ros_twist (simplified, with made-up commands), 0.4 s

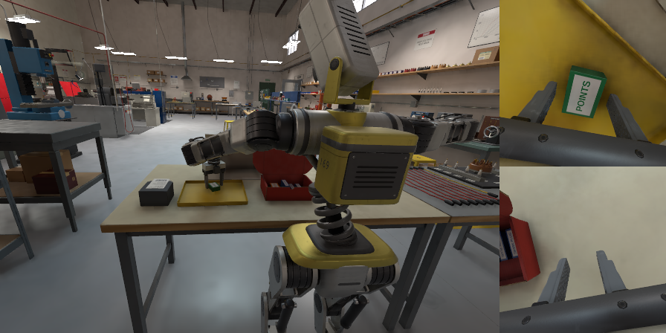R 422 -285 203, 34 0 -94, 0 -100 0, 39. L 513 386 29, 0 0 -100, 46 -89 0, 71. Base. Camera -512 311 485, 94 -10 -32, -9 -99 5

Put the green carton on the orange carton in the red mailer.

right_twist: {linear: {x: 0.000, y: 0.000, z: 0.000}, angular: {x: 0.00, y: 0.00, z: 0.00}}
right_gripper: {position: 0.039}
left_twist: {linear: {x: 0.000, y: -0.001, z: -0.016}, angular: {x: 0.00, y: 0.00, z: 0.00}}
left_gripper: {position: 0.071}
cmd_vel: {linear: {x: 0.000, y: 0.000}, angular: {z: 0.000}}
